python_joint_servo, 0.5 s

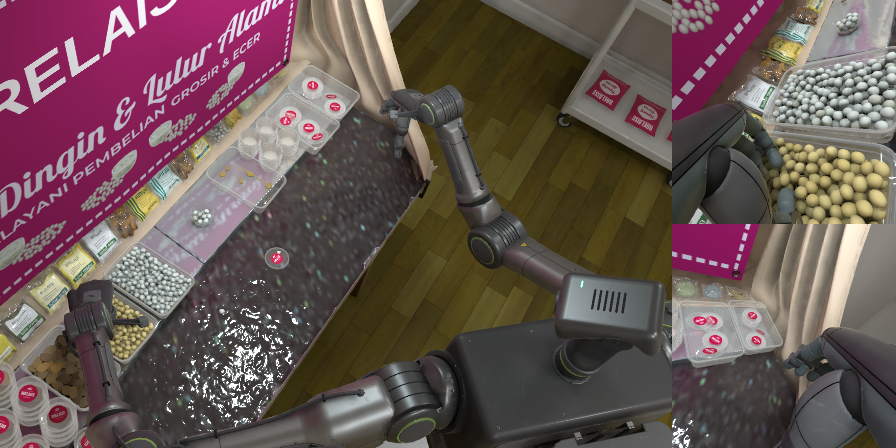R joints 62 -11 75 -10 -98 26, 787 41 963, -1 9 -100, 100 -5 -2, 114, tips 18 -13 147, 25 124 148, 5 125 149, -15 125 145, -33 123 122. L joints -15 81 86 90 -39 -12, 467 752 799, -1 0 -100, -100 -1 1, 13, tips 20 -34 128, 20 -79 130, 7 -52 88, -12 -48 78, -25 -46 71. Torso joints 658. Camera -241 645 2327, 48 -25 -84, -22 -96 16
right.servo_j([1.082, -0.196, 1.305, -0.176, -1.707, 0.449])
right.gripper.move(0.114)
right.move_thumb(0.018, -0.013, 0.147)
right.move_index(0.025, 0.124, 0.148)
right.move_middle(0.005, 0.125, 0.149)
right.move_ring(-0.015, 0.125, 0.145)
right.move_little(-0.033, 0.123, 0.122)
left.servo_j([-0.267, 1.417, 1.510, 1.570, -0.674, -0.211])
left.gripper.move(0.013)
left.move_thumb(0.020, -0.034, 0.128)
left.move_index(0.020, -0.079, 0.130)
left.move_middle(0.007, -0.052, 0.088)
left.move_ring(-0.012, -0.048, 0.078)
left.move_little(-0.025, -0.046, 0.071)
torso.move(0.658)

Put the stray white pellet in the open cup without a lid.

left.servo_j([-0.336, 1.565, 1.611, 1.776, -0.627, -0.342])
left.gripper.move(0.012)
left.move_thumb(0.020, -0.034, 0.129)
left.move_index(0.020, -0.077, 0.130)
left.move_ring(-0.012, -0.047, 0.078)
left.move_little(-0.025, -0.047, 0.071)
